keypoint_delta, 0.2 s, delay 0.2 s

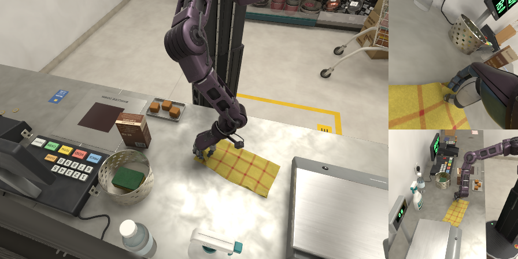R 19 695 433, 0 100 0, -98 0 -19, 13, tips 13 27 104, 17 52 105, 4 52 105, -11 52 103, -24 53 92. Camera 717, -2 78 62, 100 3 0

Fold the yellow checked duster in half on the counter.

R499498501505501500496501498t500500500i500500500m500500500r501502500l501502500
